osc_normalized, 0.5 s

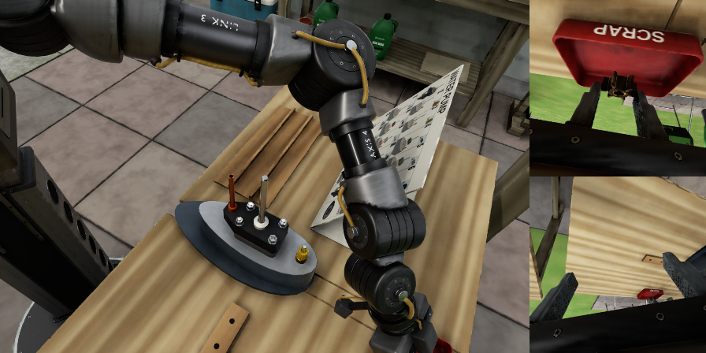R 378 -43 1062, 17 40 -90, -92 40 0, 110. L 554 630 864, 56 28 -78, -44 90 0, 42. Base. Camera 521 327 1468, -55 31 -77, 44 90 5

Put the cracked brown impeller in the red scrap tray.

[0.000, 0.000, 0.000, 0.000, 0.000, 0.000, -1.00, 0.020, 0.015, -0.227, 0.000, 0.000, 0.000, 0.43, 0.000, 0.000, 0.000]
